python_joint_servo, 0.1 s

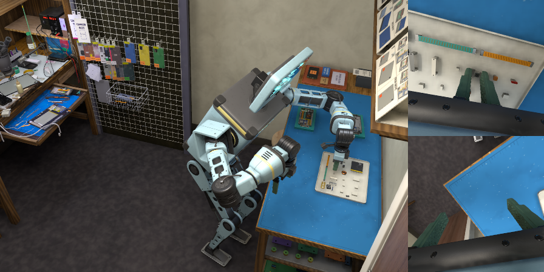R joints 130 51 -77 124 -70 104 -104, 389 -212 1057, 0 0 -100, 0 100 0, 110. L joints 103 46 -78 109 81 -94 79, 483 217 877, 0 0 -100, -30 95 0, 17. Torso joints 393. Base. Camera 850 -1358 2329, -47 60 -65, 79 61 0
right.servo_j([2.274, 0.892, -1.342, 2.165, -1.228, 1.816, -1.811])
right.gripper.move(0.110)
left.servo_j([1.798, 0.808, -1.359, 1.908, 1.408, -1.649, 1.380])
left.gripper.move(0.017)
torso.move(0.393)
base.move(0.000, 0.000, 0.000)

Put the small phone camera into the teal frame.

left.gripper.move(0.014)
